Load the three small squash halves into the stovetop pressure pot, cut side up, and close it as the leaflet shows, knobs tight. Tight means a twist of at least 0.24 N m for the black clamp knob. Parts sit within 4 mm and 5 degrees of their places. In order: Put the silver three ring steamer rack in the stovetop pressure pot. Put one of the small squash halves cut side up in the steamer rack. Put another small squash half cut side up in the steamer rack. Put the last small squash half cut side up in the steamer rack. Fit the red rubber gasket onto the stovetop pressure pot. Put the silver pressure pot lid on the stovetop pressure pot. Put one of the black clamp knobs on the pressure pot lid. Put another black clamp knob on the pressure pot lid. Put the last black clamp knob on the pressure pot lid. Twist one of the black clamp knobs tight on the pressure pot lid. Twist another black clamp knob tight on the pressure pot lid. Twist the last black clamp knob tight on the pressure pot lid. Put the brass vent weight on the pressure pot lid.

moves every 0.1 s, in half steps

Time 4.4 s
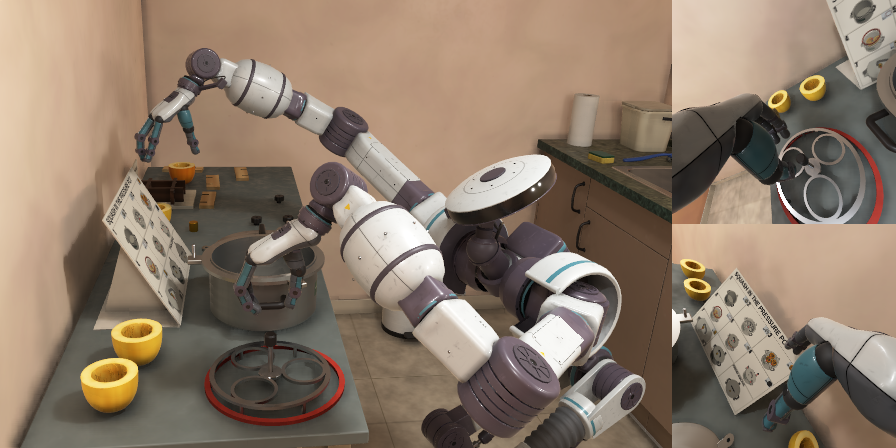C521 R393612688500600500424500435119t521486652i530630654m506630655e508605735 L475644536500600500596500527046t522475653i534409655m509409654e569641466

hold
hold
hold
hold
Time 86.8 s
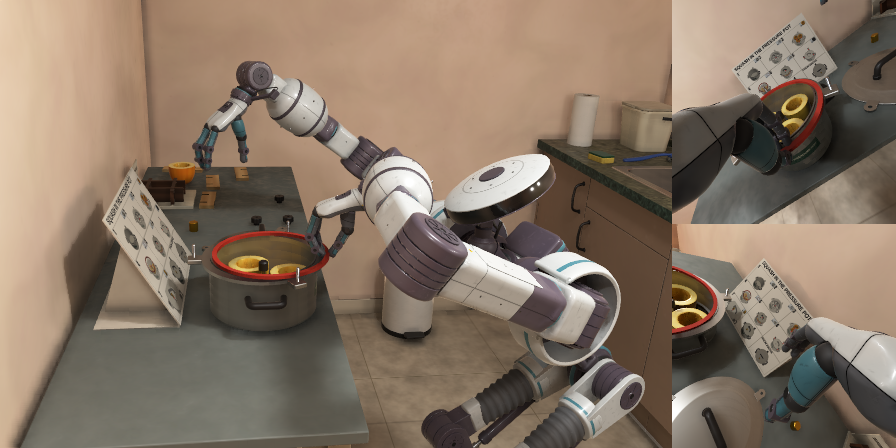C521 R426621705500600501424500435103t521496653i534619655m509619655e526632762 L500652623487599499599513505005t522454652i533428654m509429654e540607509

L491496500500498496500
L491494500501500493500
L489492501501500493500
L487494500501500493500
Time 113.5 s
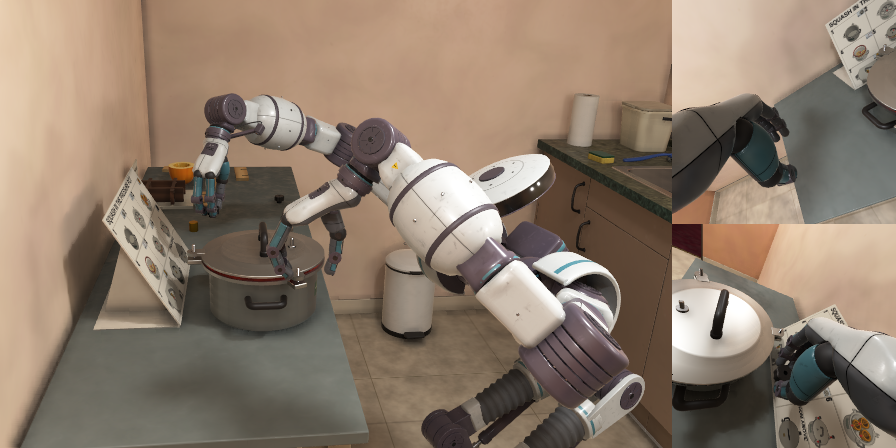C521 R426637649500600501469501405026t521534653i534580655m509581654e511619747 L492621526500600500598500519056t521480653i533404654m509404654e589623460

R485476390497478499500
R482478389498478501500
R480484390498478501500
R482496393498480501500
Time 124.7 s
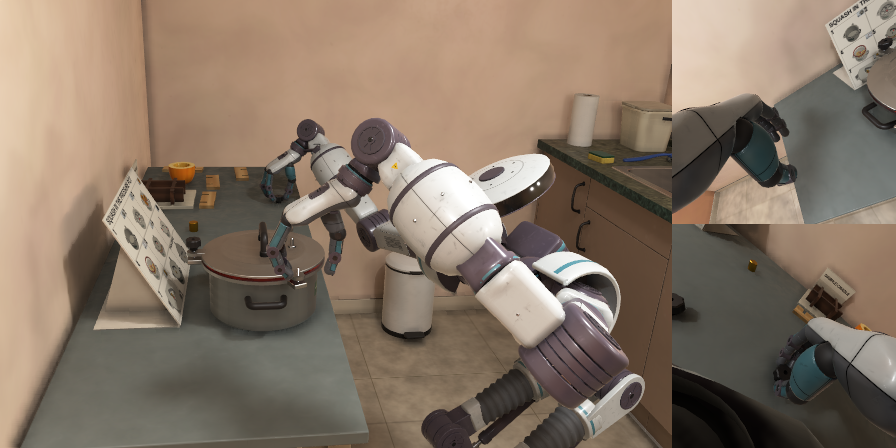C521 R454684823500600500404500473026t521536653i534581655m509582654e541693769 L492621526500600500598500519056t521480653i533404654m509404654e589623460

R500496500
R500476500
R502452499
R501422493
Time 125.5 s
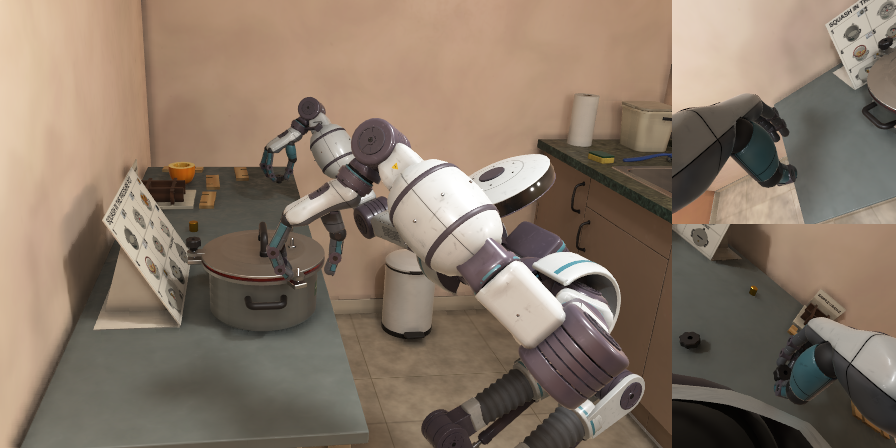C521 R455661813500600501404500471025t521536653i533581655m508582654e538683770 L492621526500600500598500519056t521480653i533404654m509404654e589623460

R509472398499492498500e519522502
R512478395499492498500e534514510
R512478395497494499500e545506514
R513480394496494500500e545498516
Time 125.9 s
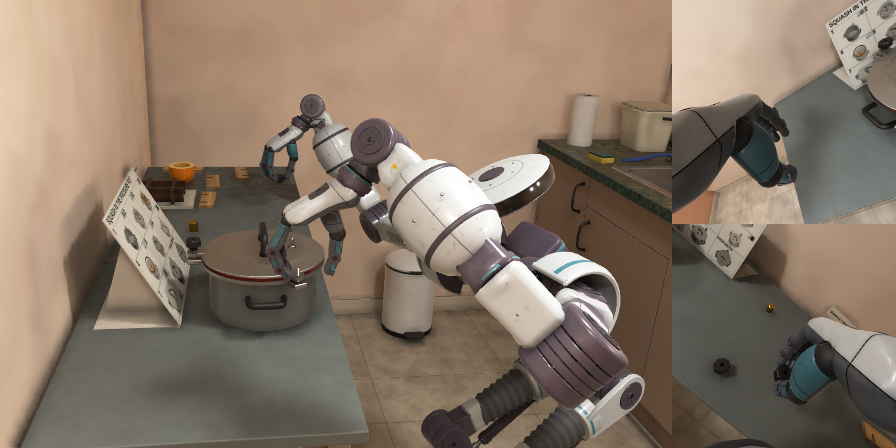C521 R458656792500600502406501466025t521536653i533580655m508582654e544686772 L492621526500600500598500519056t521480653i533404654m509404654e589623460

R512482392496492500500e545492516
R512484390496492500500e543488515
R511482388496492500500e527490509
R511478388497492499500e506492504
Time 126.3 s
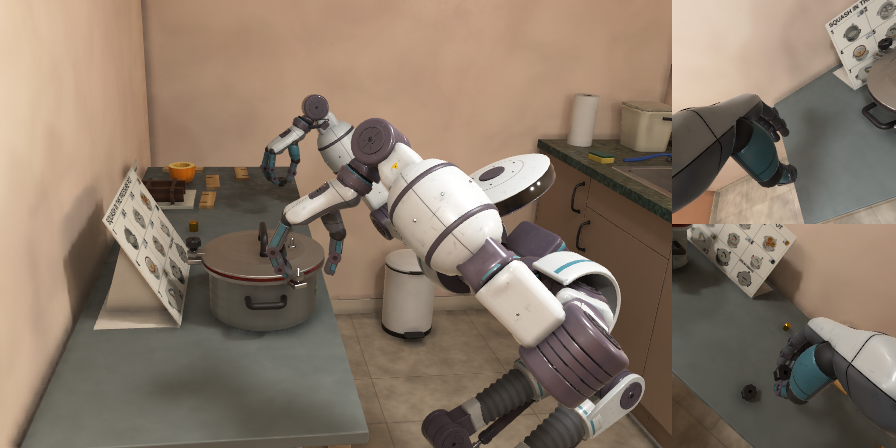C521 R461652769500600502408501462025t521536653i533580655m508582654e552684775 L492621526500600500598500519056t521480653i533404654m509404654e589623460

R509474389497494499500
R511476388496494500500
R514478391496492502500
R513480394498492501500
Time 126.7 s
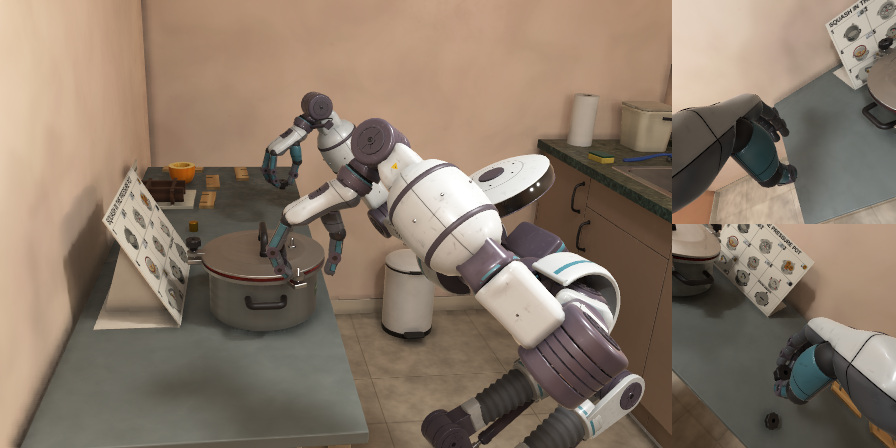C521 R464647745500600501410500457025t521536653i533580655m508582654e550682775 L492621526500600500598500519056t521480653i533404654m509404654e589623460

R512478395497494499500
R512478395497494499500
R513478394497492499500
R514480396497492499500
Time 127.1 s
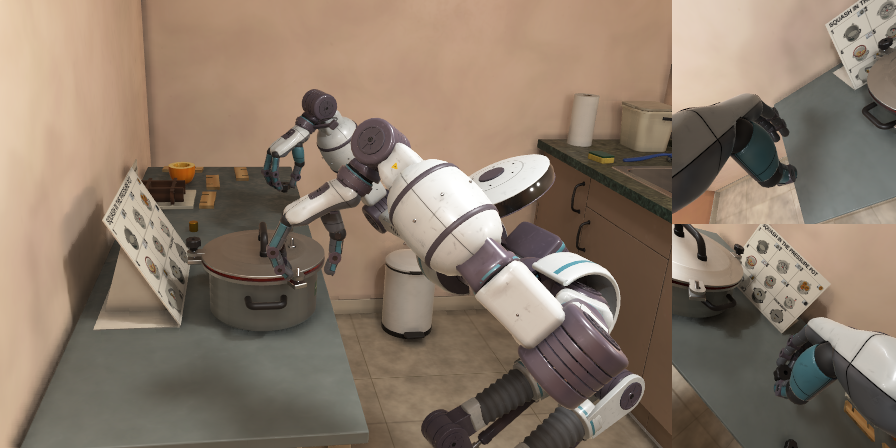C521 R467643726500600501411501454025t521536653i533580655m508582654e544677774 L492621526500600500598500519056t521480653i533404654m509404654e589623460

R512482396497492499500e476464496
R512480395497492499500e473458495
R510478391497494499500e467450491
R512478390498494501500
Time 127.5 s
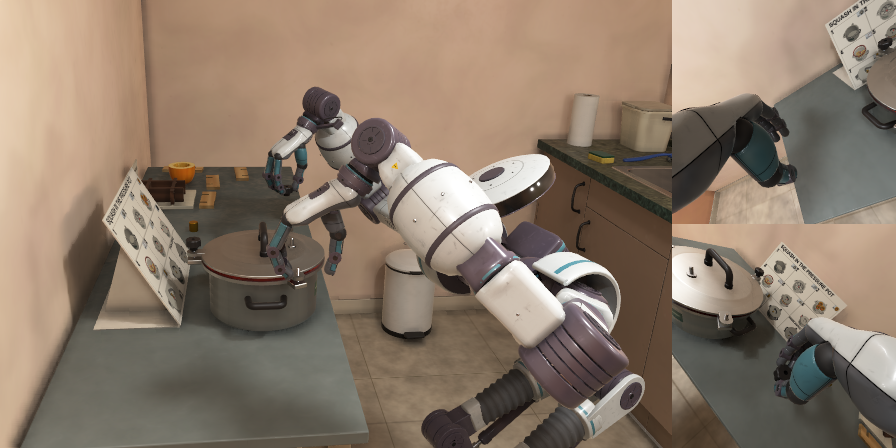C521 R470638701500600501414501448025t521536653i533580655m508582654e538668772 L492621526500600500598500519056t521480653i533404654m509404654e589623460

R512478390498492501500
R512480395497492499500
R510480395497494499500
R512482395498494501500
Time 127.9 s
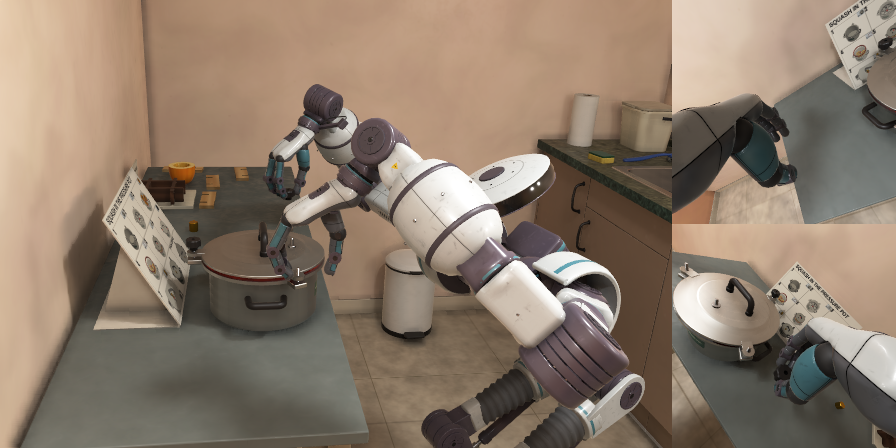C521 R473633679500600501417501444025t521536653i533580655m508582654e529656768 L492621526500600500598500519056t521480653i533404654m509404654e589623460

R511486393498492501500
R510488391497492499500t501522493i499488496
R511490388497492499500
R510494387498494501500
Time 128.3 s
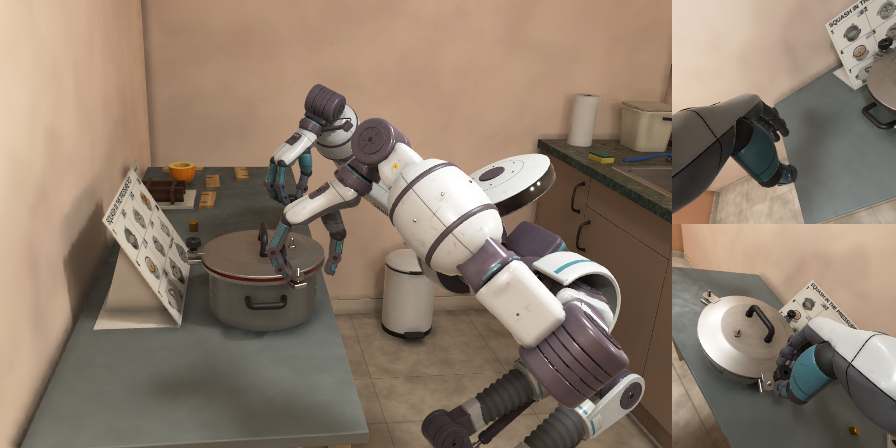C521 R476631656501600501420501440025t520535653i534580654m508582654e520643761 L492621526500600500598500519056t521480653i533404654m509404654e589623460

R510494387498494501500
R509498389498492501500e454438451
R510500391498492501500e453444447
R511502393498492501500e454444442
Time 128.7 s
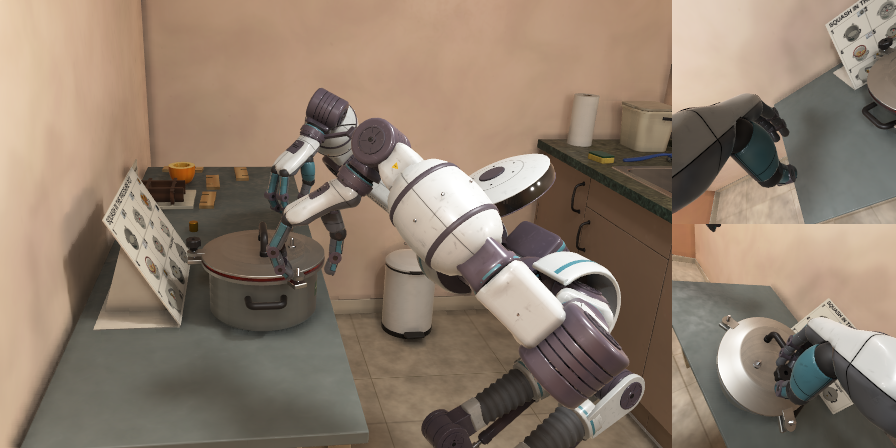C521 R478630636500600502423501437025t520535653i534579654m508582654e510628750 L492621526500600500598500519056t521480653i533404654m509404654e589623460

R512500392497492499500e457442438
R512502392497494499500e458444436
R512504392498494501500e460444430
R512506390498494501500e460448426
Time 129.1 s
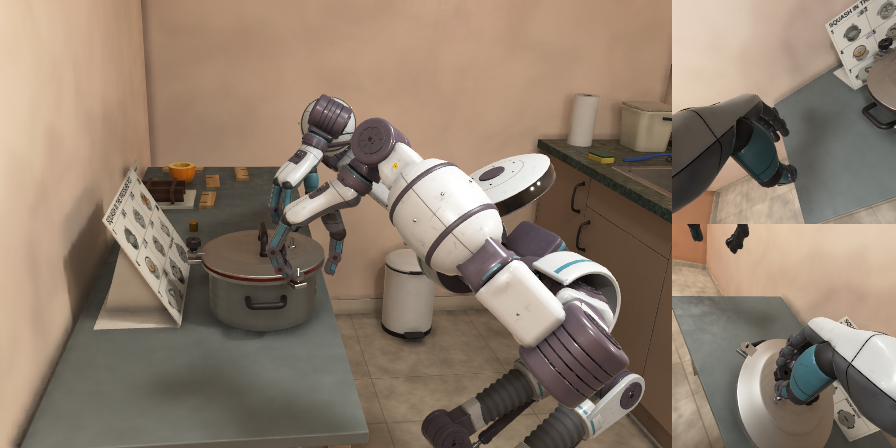C521 R482631610500600502426501432025t520535653i534579654m508582654e502616736 L492621526500600500598500519056t521480653i533404654m509404654e589623460

R511506397496494502500e462458425
R506504435e478474455
R502502477498498501500
hold
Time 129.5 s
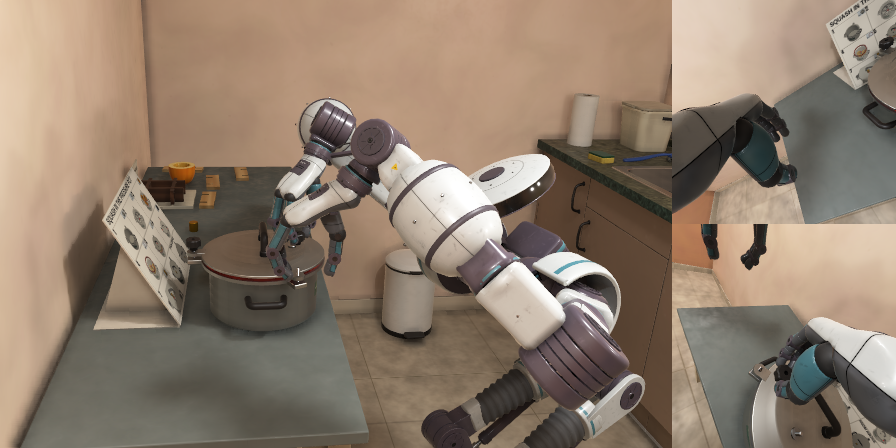C521 R483632596500600501428501430025t520535653i534579654m508582654e497609725 L492621526500600500598500519056t521480653i533404654m509404654e589623460

hold
hold
hold
R499500498
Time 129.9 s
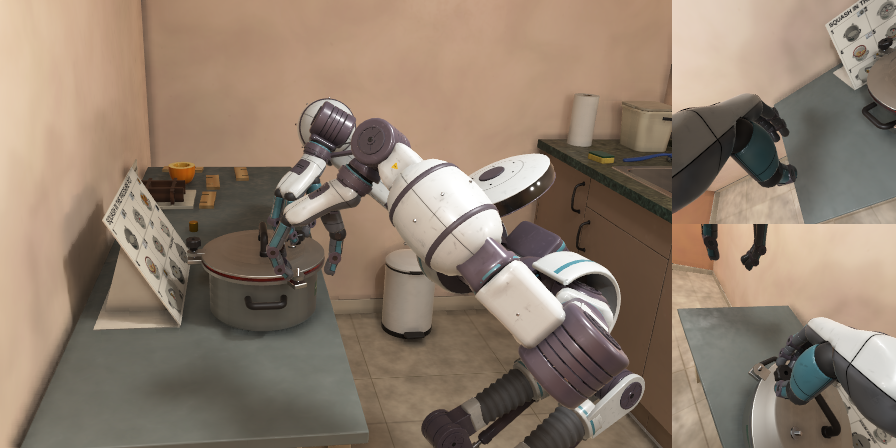C521 R483632596500600501428500430025t520535653i534579654m508582654e497609725 L492621526500600500598500519056t521480653i533404654m509404654e589623460

R499500498
hold
Rt503523494i498489497
hold
hold
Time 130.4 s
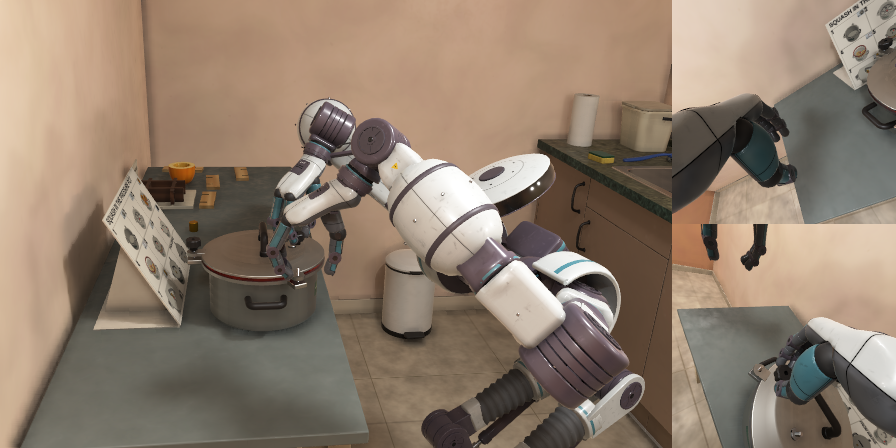C521 R483632596500600501428500430025t520535653i534579654m508582654e497609725 L492621526500600500598500519056t521480653i533404654m509404654e589623460

R504510462500496500500
R509522431
R508534438500496500500
R503538470e485508483
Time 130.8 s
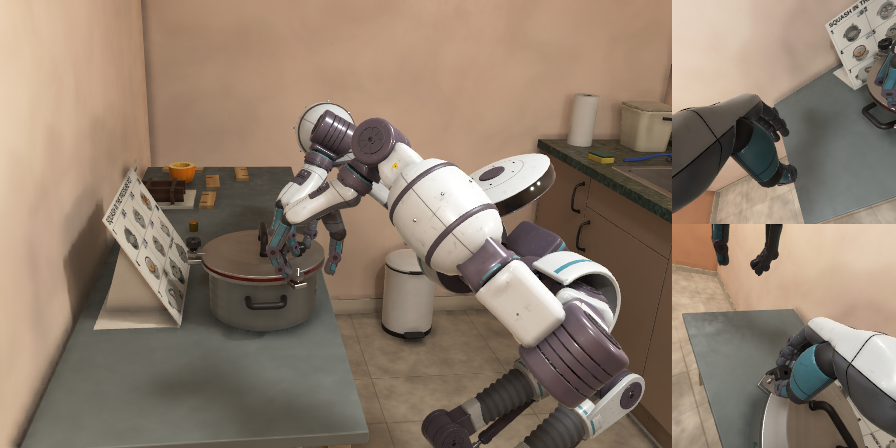C521 R485636586500600501430501429025t520536653i534580655m508582654e494606718 L492621526500600500598500519056t521480653i533404654m509404654e589623460

R500526496
hold
hold
R501500497
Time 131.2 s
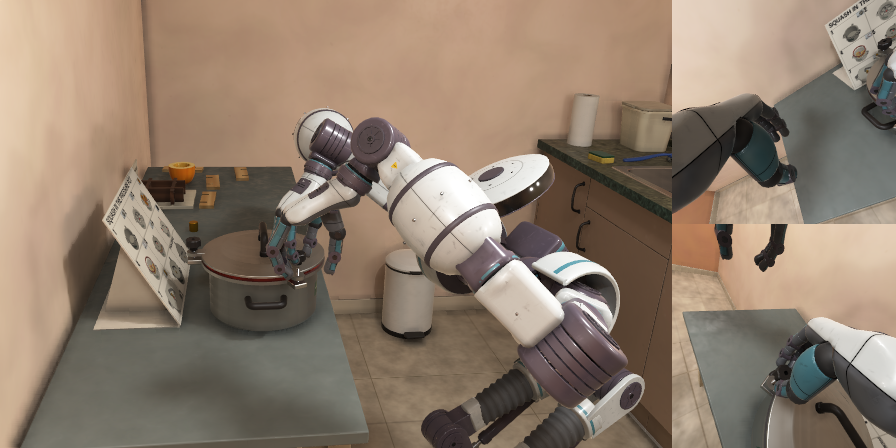C521 R485639585500600500430500428025t520535653i534580655m508582654e493607717 L492621526500600500598500519056t521480653i533404654m509404654e589623461

hold
hold
hold
hold
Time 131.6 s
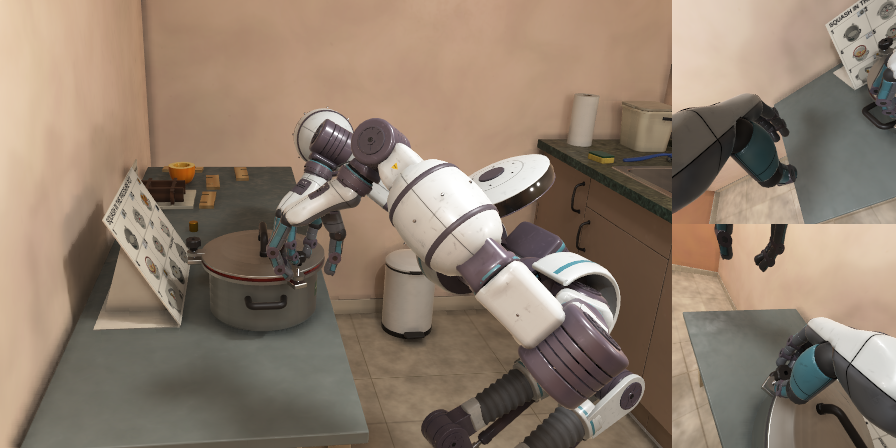C521 R485639585500600500430500428025t520535653i534580655m508582654e493607717 L492621526500600500598500519056t521480653i533404654m509404654e589623460

hold
hold
R499500503
hold
hold
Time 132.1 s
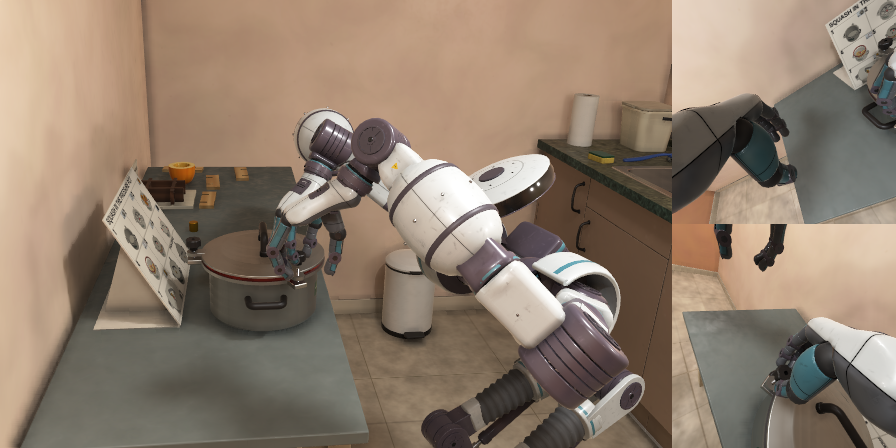C521 R485639585500600500430500428025t520535653i534580655m508582654e493608718 L492621526500600500598500519056t521480653i533404654m509404654e589623460

Rt504523493m500488495
hold
hold
R501500502
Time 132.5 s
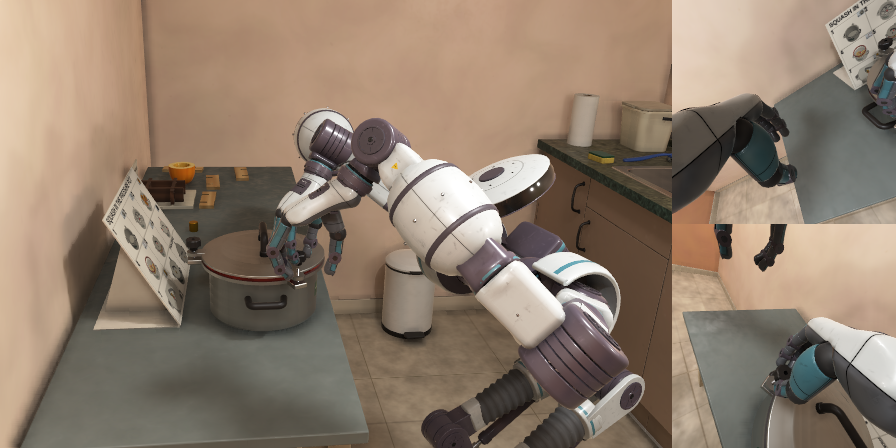C521 R485639585500600500430500428025t521535653i534580655m509582654e493608718 L492621526500600500598500519056t521480653i533404654m509404654e589623460

R502502504
R502506504
R502508504
R501510502
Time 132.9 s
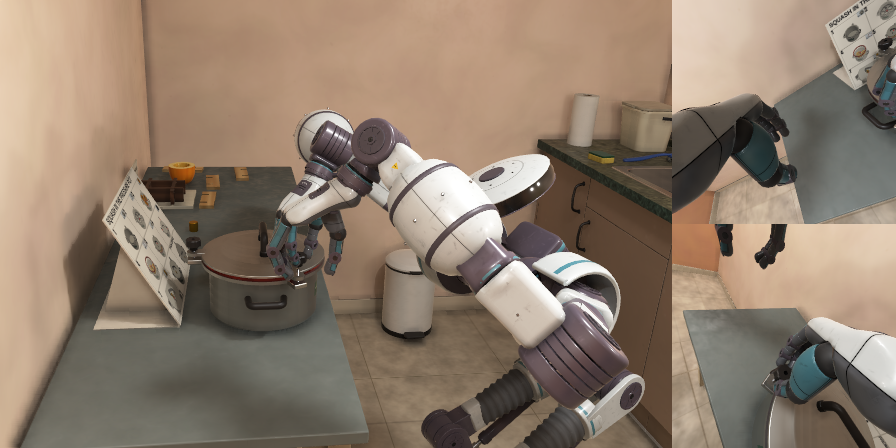C521 R485640586500600500430500428025t521535653i534580655m509582654e493608718 L492621526500600500598500519056t521480653i533404654m509404654e589623460

R500510500
R500510500
R500510500
R498510501
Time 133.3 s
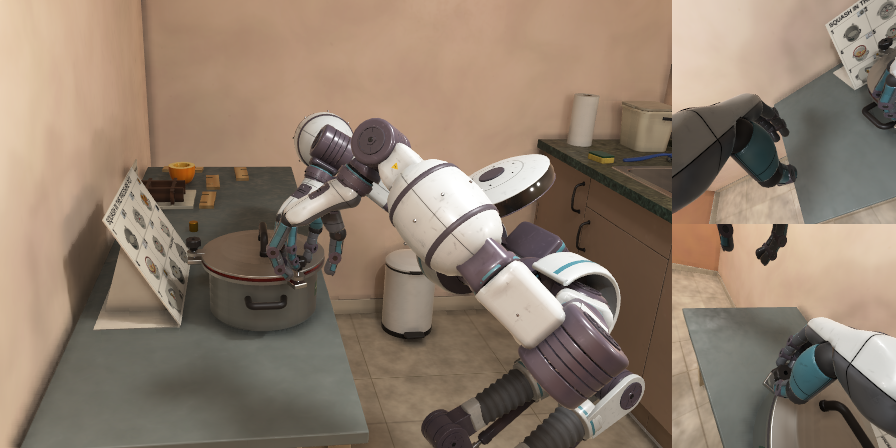C521 R485643586500600500430500428025t521535653i534580655m509582654e493609719 L492621526500600500598500519056t521480653i533404654m509404654e589623460

R498510501
R500510500
R500510500
R500508500
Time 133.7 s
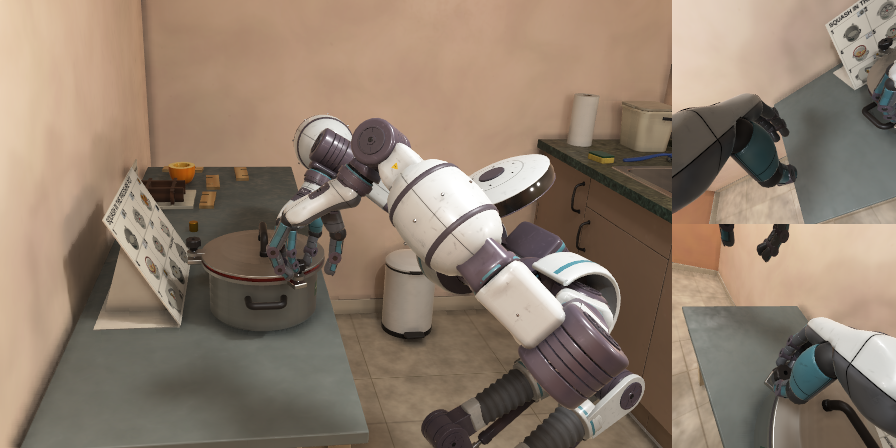C521 R485645586500600500430500428025t522535653i534580655m509582654e493609719 L492621526500600500598500519056t521480653i533404654m509404654e589623460

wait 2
Rt501511497i499494498m500494498
R501504502t500499500i500499500m500499500
R501502502i500501500m500501500
Rt500499500
R501500502i500501500m500501500
Rt500499500
Rt500495500i500505500m500504500
Rt500491500i499509500m500509500
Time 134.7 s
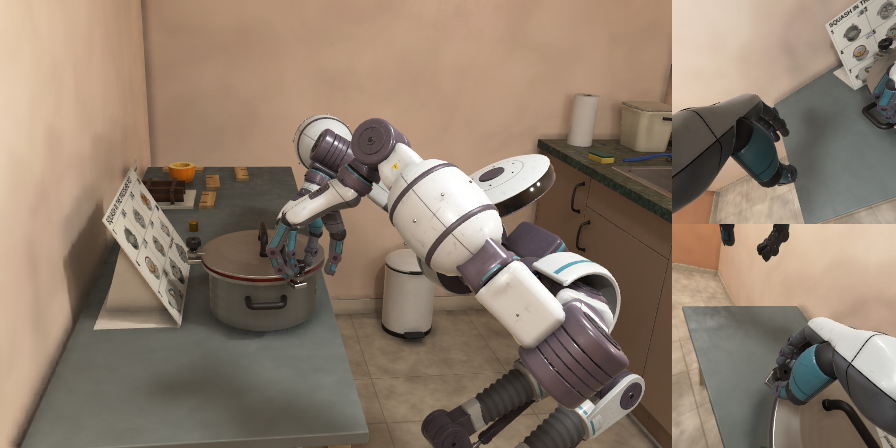C521 R485645586500600500430500428031t521533653i534583655m509585655e493609719 L492621526500600500598500519056t521480653i533404654m509404654e589623460

R500498500t500493500i499510499m500509499
Ri499505500m500504500
Ri500501500m500499500
Ri500498500
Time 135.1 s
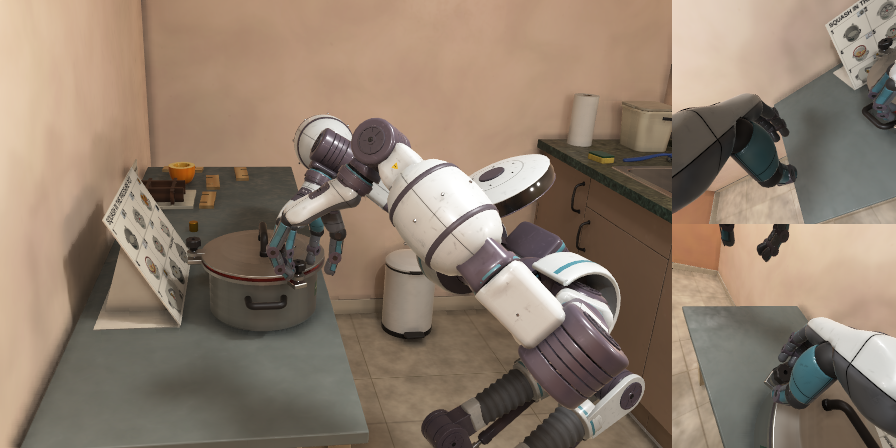C521 R485645586500600500430500428046t521526653i533592655m509592654e493609719 L492621526500600500598500519056t521480653i533404654m509404654e589623460

R499488503
R499466503e501494497
R499446521t500496500i500504500m500503500
R497438550500502500500t500493500i500507500m500507500
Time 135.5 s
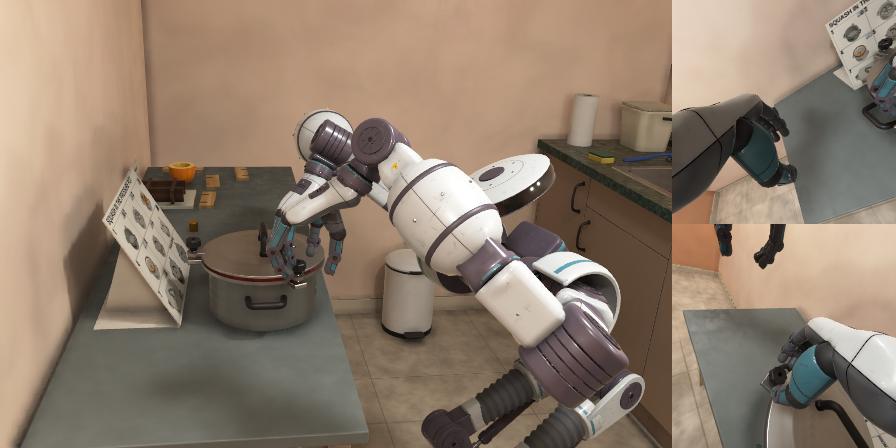C521 R485638588500600500430500428046t521525653i533591654m509591654e494608720 L492621526500600500598500519056t521480653i533404654m509404654e589623460

R496446580
R494462598500502500500e536534569
R493478605502502499500e534550575
R489486607502504499500
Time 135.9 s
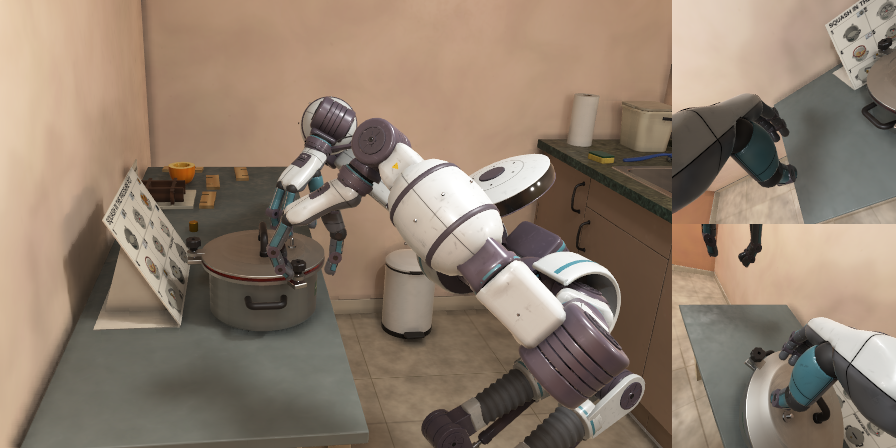C521 R483630607500600500429500429058t521519653i533597654m509598654e501615734 L492621526500600500598500519056t521480653i533404654m509404654e589623460

R489490607502504499500
R490492609
R491496611502502499500
R489502612502504499500
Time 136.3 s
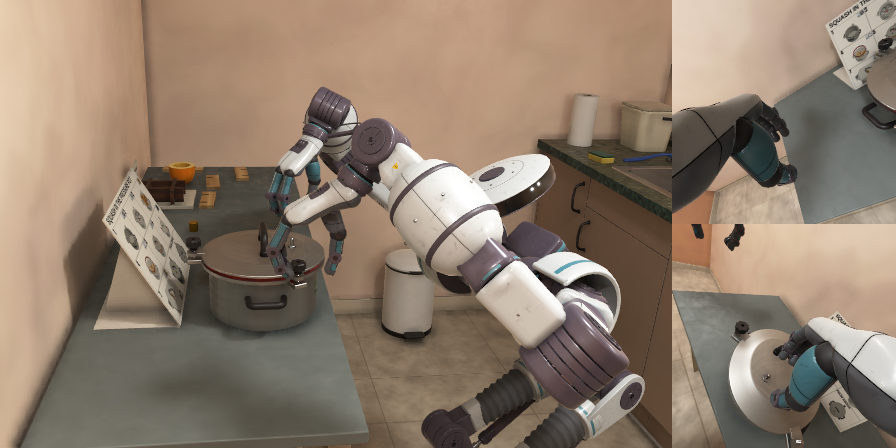C521 R481628630500600500428500431058t521519653i533597654m509598654e510627750 L492621526500600500598500519056t521480653i533404654m509404654e589623460

R489506612502504499500e541570553
R490508609502504499500e540570547
R488510605
R489514603502502499500
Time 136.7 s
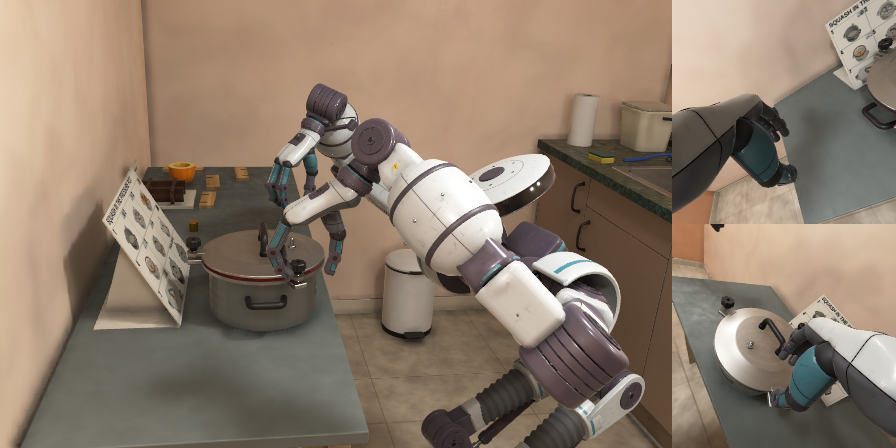C521 R478629653500600499426499433058t521519653i533597654m509598654e519642761 L492621526500600500598500519056t521480653i533404654m509404654e589623460

R490520605502504499500
R493524605
R495528605502504499500
R494532603
